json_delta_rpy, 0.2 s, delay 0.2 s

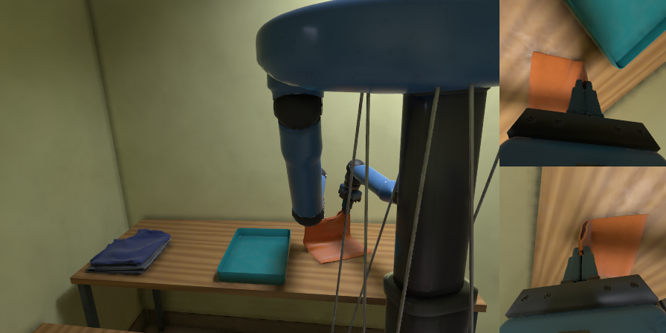R 603 -179 156, 24 7 -97, -94 -22 -25, 7. L 556 12 157, 25 5 -97, 94 23 25, 5. Base. Camera -632 461 746, 95 -16 -25, -18 -98 -7

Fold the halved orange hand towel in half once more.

{"right": {"position": {"x": 1.1, "y": 0.9, "z": -3.6}, "rotation": {"roll": -0.3, "pitch": 0.2, "yaw": 0.0}, "grip": 0.01}, "left": {"position": {"x": 1.5, "y": -0.1, "z": -2.6}, "rotation": {"roll": -0.2, "pitch": 0.3, "yaw": 0.0}, "grip": 0.00}}
